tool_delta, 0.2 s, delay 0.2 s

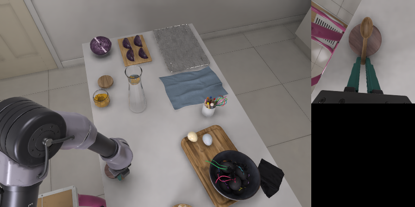R -151 991 300, -7 100 -2, 72 7 69, 12. Camera 1013, 0 82 57, 100 0 0

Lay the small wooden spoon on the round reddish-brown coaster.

R500500500499500500515
